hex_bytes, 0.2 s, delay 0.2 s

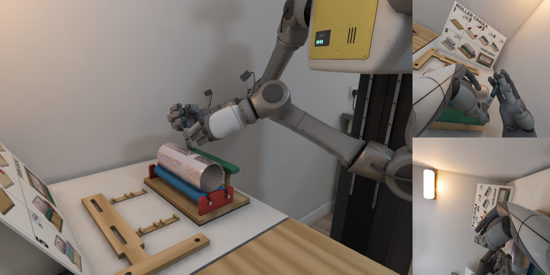R -59 130 715, 7 -41 -91, -95 24 -18, 5, tips 17 40 134, 25 61 135, 6 61 135, -11 62 131. L -34 192 715, -61 45 65, 65 -19 74, 20, tips 16 -25 122, 17 -76 124, 7 -47 80, -11 -44 72. Base. Camera 351, 0 28 96, 100 -1 0

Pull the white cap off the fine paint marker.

7FE807800800800800F4F8008008008008008008008008008008008008047F781F800800800CE7800800800800800800800800800800800800800800800
